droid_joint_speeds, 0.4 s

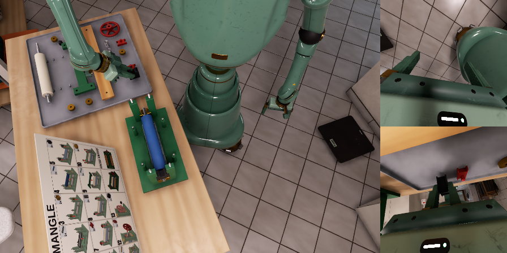R joints 71 87 -109 112 136 -73 84, 211 -344 906, -35 54 -77, -84 -54 1, 23. L joints -18 21 -19 55 30 -32 14, 75 344 521, 1 0 -100, 0 -100 0, 110. Torso joints 399. Base. Camera 793 -5 1765, -41 -7 -91, -17 99 1

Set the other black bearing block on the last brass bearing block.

[0.11, 0.19, 0.16, 0.20, 0.10, -0.28, 0.25, 0.86, 0.00, 0.00, 0.00, 0.00, 0.00, 0.00, 0.00, 0.00, 0.000, 0.000, 0.000, 0.000]
